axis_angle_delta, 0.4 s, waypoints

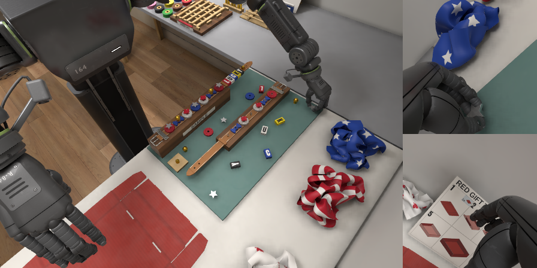R 572 -220 401, 0 0 -100, 100 0 0, 81, tips 13 -10 103, 18 89 104, 3 89 105, -11 90 102, -24 88 86. L 581 490 23, 0 0 -100, -100 -2 0, 9, tips 13 -28 104, 20 -50 105, 5 -50 105, -8 -34 54, -18 -33 49. Base. Camera 772 -135 723, -46 31 -83, 67 74 -9

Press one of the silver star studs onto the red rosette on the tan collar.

right position: 0.0 0.0 0.0
left position: -0.1 0.0 1.0; gripper: 0.0; thumb: 0.1 -0.7 -0.2; index: -0.1 0.5 -0.1; middle: 0.0 0.4 -0.1; ring: 0.0 0.0 -0.3; little: 0.0 0.0 -0.3
base: 0.0 0.0 0.0
